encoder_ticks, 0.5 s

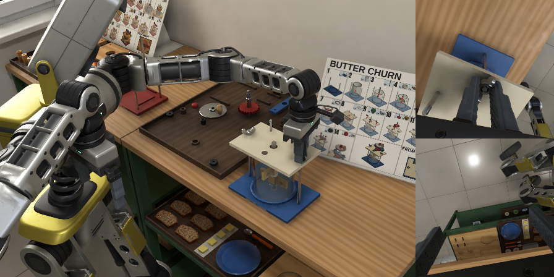R joints 118 57 -71 131 -49 110 -162, 250 -198 332, 0 0 -100, -91 41 0, 110. L joints 88 28 -76 62 82 -101 -161, 570 204 180, 0 0 -100, -24 -97 0, 15. Torso joints 440. Base. Camera 756 -806 970, -33 75 -58, 93 35 -7
3388,2697,1238,3533,1491,3295,200,110,3046,2365,1188,2759,2979,902,221,15,440,0,0,2048

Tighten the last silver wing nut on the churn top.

3388,2696,1238,3533,1491,3295,200,110,3046,2365,1187,2759,2980,902,221,49,440,0,0,2048
